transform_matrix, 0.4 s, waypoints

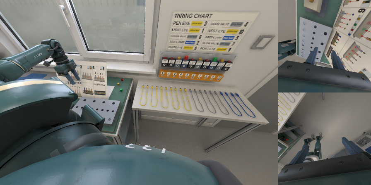R 381 -336 499, 0 0 -100, 0 -100 0, 110. L 229 683 225, 3 -15 -99, 83 56 -6, 44. Base. Head 38 44. Camera 94 50 591, 57 44 -70, 61 -79 0
right matrix: 1.000 -0.001 0.000 0.381 -0.001 -1.000 0.000 -0.336 0.000 0.000 -1.000 0.499; gripper: 0.110
left matrix: -0.564 0.825 0.033 0.229 0.814 0.562 -0.150 0.683 -0.143 -0.058 -0.988 0.225; gripper: 0.044
base: 0.000 0.000 0.000
head: 0.659 0.769

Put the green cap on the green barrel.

right matrix: 1.000 -0.001 0.000 0.380 -0.001 -1.000 0.000 -0.336 0.000 0.000 -1.000 0.499
left matrix: -0.877 0.440 0.190 0.250 0.401 0.891 -0.214 0.627 -0.263 -0.111 -0.958 0.226
head: 0.657 0.768
